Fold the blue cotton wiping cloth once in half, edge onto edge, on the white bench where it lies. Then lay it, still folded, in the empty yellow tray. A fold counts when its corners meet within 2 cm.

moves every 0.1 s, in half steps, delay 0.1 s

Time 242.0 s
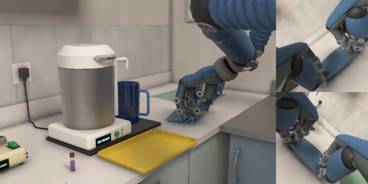C512 R571585571480597510404479520000t526562698i538584701m507583699r478581694e640434509 L552585533480597511574522436000t526437698i537412701m507415700r478419694e542488410

R552500470 L554500471500500504500e517528507
R543506474 L542508476e514540508
R526508483 L526508483
L513506489
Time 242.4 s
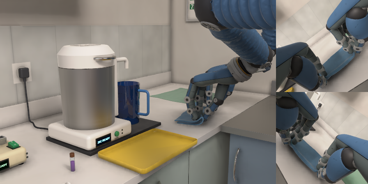C512 R579585567478597511405476520000t526562698i538584701m507583699r478581694e644433509 L560585529478597512573525437000t526437698i537412701m507415700r478419694e542490411

R503498495
hold
hold
hold
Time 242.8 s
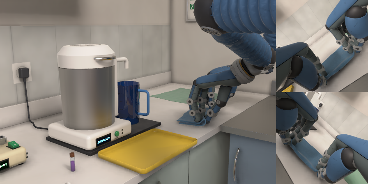C512 R580586566478597511405477520000t526562698i538584701m507583699r478581694e645433509 L562586528478597511573524437000t526437698i537412701m507415700r478419694e543491411

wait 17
Rt500509496i498499499m500505500r501505500
Rt502519493i499505501
Ri499505501m500505500r500505500
Rt504518493i500505501m500505500r500505500
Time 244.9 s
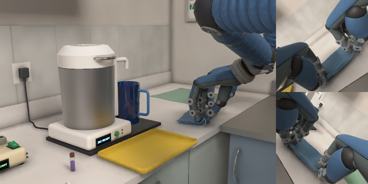C512 R580586566478597510405477520000t526565697i537588702m507587699r479585694e645433509 L562586528478597511573524436000t526437698i537412701m507415700r478419694e543491411

Ri500505500m500504499r499505500
Ri500505500r500505500
Ri500505500r499505500
Ri500505500r500504500
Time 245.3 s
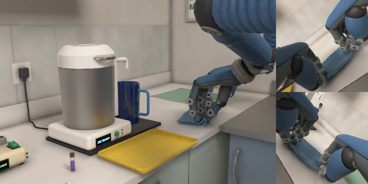C512 R580586566478597510405477520000t528578692i537598703m507595700r478590694e645433509 L562586528478597511573524436000t526437698i537412701m507415700r478419694e543491411

Rt501504498i500505500
Ri500503500
Rt500502499i500499499
hold
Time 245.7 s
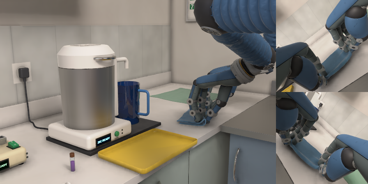C512 R580586566478597510405477520000t530582690i537601702m507595700r478594694e645433509 L562586528478597511573524436000t526437698i537412701m507415700r478419694e543491411

Ri500497499
Ri500496499
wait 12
R502494497 L502494497
R514490492 L508488493
R529484487 L516482488
R541480482 L520478486
R541480482 L520476486e509506505
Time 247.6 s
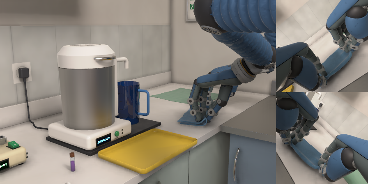C512 R583585566478597511405477520000t530582690i538601702m507595700r478594694e647431509 L563584528478597511573524436000t526437698i537412701m507415700r478419694e543490411

R529484487 L516484488e506508501
hold
L500498496
hold
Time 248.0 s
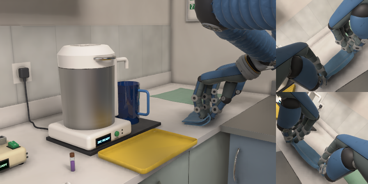C512 R587583564478597511405476520000t530582690i538601702m507595700r478594694e650429508 L565582526478597511573524436000t526437698i537412701m507415700r478419694e543490411

R499494497
hold
L500496496
hold
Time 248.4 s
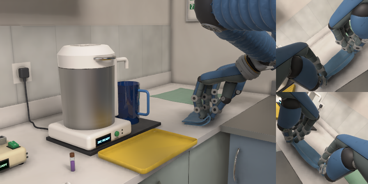C512 R588583564478597510405477520000t530582690i538601702m507595700r478594694e650429508 L565582526478597511573524436000t526437698i537412701m507415700r478419694e543490411

R499496497
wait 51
Rt496465508i499496497m500503500r500505500 Lt502476492i499515495m500505497r500498500
Rt496451508i499507497m500513499r500512500 Lt501492496i500502498m500495499r499489501
Rt498456507i499513498m500517500r500511499 Lt500514499i500481501m500482500r500481501
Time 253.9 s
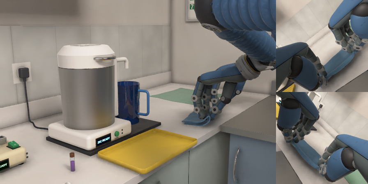C512 R587583564478597510405477520004t528567695i537598700m507596699r478597694e650429508 L565582526478597511573524436000t526437698i537412701m507415700r478418694e543489411

Rt500480501i500512500m500513500r500512500 Lt501520499i500483500m500474501r500477500
Rt500498500m500505501 Lt500527500i500485498m500479500r501485499
Rt500503499 Lt500516501i500490499m500490500r500489499
Rt500503500 Lt500506501r500492500
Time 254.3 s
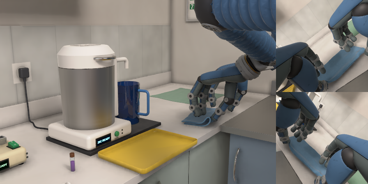C512 R587583564478597510405477520049t526536698i537611699m507611699r478610694e650429508 L565582526478597511573524436036t527455697i537395700m507391700r478396694e543489411

Li500496500
Lt500499500
hold
hold
Li500500501
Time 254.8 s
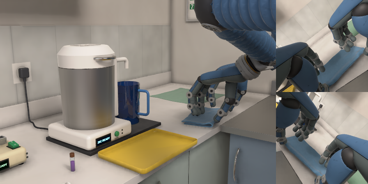C512 R587583564478597510405477520046t527539698i537611700m507611700r478611694e650429508 L565582526478597511573524436046t527461698i537389700m507389700r478388694e543489411

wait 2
R499492497500502500500 L499492497499502497500
R497478498499506495500 L497480498497506494500
R492466502494508490500 L490468501494508490500
R484454504491510483500 L484458504493510484500
R473458510490510481500 L474460508490510481500
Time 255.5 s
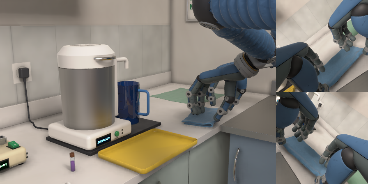C512 R587580564482598509405480524046t527539698i537611700m507611700r478611694e647426504 L565580527482598509572520434046t527461698i537389700m507389700r478388694e539487409

R458474520490506478500 L462476517490506478500e477516489
R449492528490502478500 L450492522490502478500
R447504532490500481500 L451506525492500479500
R457506526493500484500 L457508519494498483500
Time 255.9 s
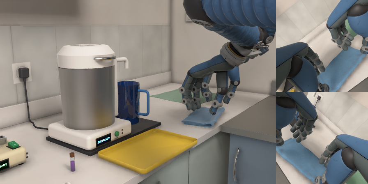C512 R581577568495600502404494527046t527539698i537611700m507611700r478611694e634427499 L559577529494600502572506430046t527461698i537389700m507389700r478388694e536488407

R474502513 L474502508
R490496501
L500494496
hold
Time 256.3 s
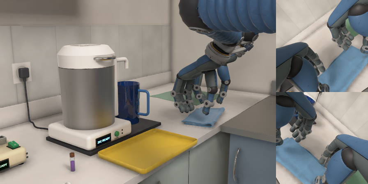C512 R577578570501600499404501527046t527539698i537611700m507611700r478611694e629429497 L555578532501600500572499431046t527461698i537389700m507389700r478388694e535489407

R501496498502500501500
R499498497
hold
hold
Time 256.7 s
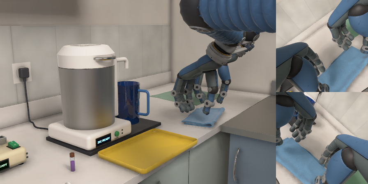C512 R577578571500600500404500527046t527539698i537611700m507611700r478611694e629429498 L555578532500600500572500431046t527461698i537389700m507389700r478388694e535490407

R501504494 L501506494
R504518493 L501520494500502500500
R504532493500502500500 L501534494
R503538495 L500538496
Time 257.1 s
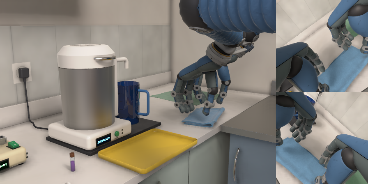C512 R577580570500600500404500527046t527539698i537611700m507611700r478611694e629430499 L555580531500600500572500431046t527461698i537389700m507389700r478388694e535491407

R503528495 L502528497
L502516497
R500502496 L500508496
R500498496 L501504494
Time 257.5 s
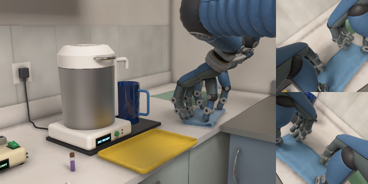C512 R577585570500600500404500528046t527539698i537611700m507611700r478611694e630432501 L555585532500600500572500430046t527461698i537389700m507389700r478388694e535493407

R500500496
hold
hold
hold
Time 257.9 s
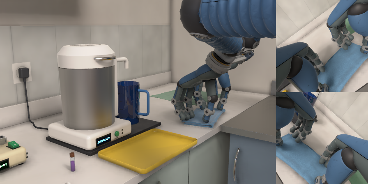C512 R577585570500600500404500528046t527539698i537611700m507611700r478611694e630433501 L555586531500600500572500430046t527461698i537389700m507389700r478388694e535493407

hold
R500498496 L500498496i500500499
R500500496 L499500497
R500502496
R501502498 L500500496
R501502498
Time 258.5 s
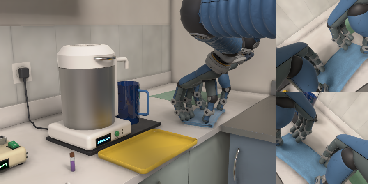C512 R577586570500600500404500528046t527539698i537611700m507611700r478611694e630433502 L555586532500600500572500430046t527461698i537390699m507389700r478388694e535493407

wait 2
Li500500501
Rm500500499 L501500498
hold
R502500497t500501500
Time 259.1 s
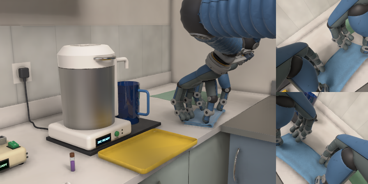C512 R577586570500600500404500528046t527539698i537611699m507611699r478611694e630433502 L555586532500600500572500430046t526461698i537390700m507389700r478388694e535493407

R502502497i501500501 L500500496i499499500
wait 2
Rm500500501
Ri500501500
Li501500500
hold
Rt500506500i500494500m500495500r500495500 Lt500495500i501506500m500505500r500505500
hold
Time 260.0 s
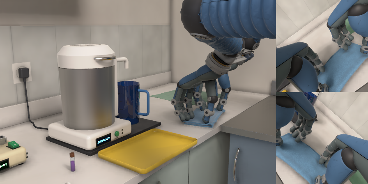C512 R577586570500600500404500528045t527539698i537610700m507611700r478611694e630434502 L555586532500600500572500430046t526461698i537390700m507389700r478388694e535493407

Ri500493500m500495500r500495500 L502502497t500495500i500506500m500505500r500506500
Rt500505500i500493500m500495500r500495500 Lt500495500i500506500m500505500r500506500
R502502497t500505500i500493499m500495500r500495500 L502500497i500506500m500505500r500505500
Ri500493499m500495500r500495500 Lt500496500i500506500m500505500r500506500
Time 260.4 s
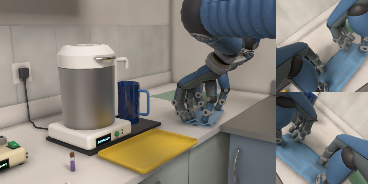C512 R577586570500600500404500528032t527545698i537602700m507604700r478604694e630434502 L555586532500600500572500430033t526455698i537397700m507396699r478396694e536493407

R502502497t500505500i500493500m500495500r500495500 Lt500495500i500507500m500505500r500506500
Rt500505500m500495500r500495500 L500502496t500495500i500507500m500505500r500506500
Rt500505500i500494500m500495500r500495500 Lt500495500i500507499m500505500r500506500
Rt500505500i500492499m500495500r500495500 Lt500495500i499508499m500505500r500506500
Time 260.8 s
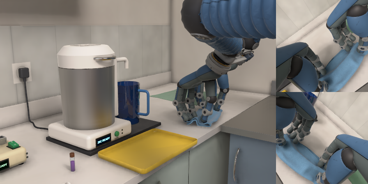C512 R577586570500600500404500528021t526550698i537596700m507599699r478599694e630434502 L555586532500600500572500430023t526451698i537403700m507401699r478402694e536493407

Rt500506500m500495500r500495500 Lt500495500i499507499m500505500r500506500
R504500498i499493499m500495500r500495500 L499500495t500494500m500505500r500506500
Rt500506500i499494500m500495500r500495500 Lt500494500i500506500m500505500r500506500
R504502498t500507499m500495500r500495500 L499502495t500494500i500506500m500505500r500506500
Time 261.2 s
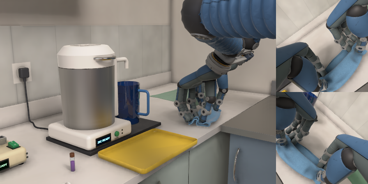C512 R577586570500600500404500528009t527555699i537589700m507592700r478592694e630434502 L556586532500600500572500430011t526446699i537410700m507408699r478411694e536493407

Rt500508499i500493499m500495500r500495500 L499502495t500493499i500507499m500505500r500506500
Rt500503499i500497499m500495500r500495500 Lt500497499i500503499m500505500r500506500
R503502499m500494500r500495500 Lm500506500
Rm500494500r500495500 Lm500506499
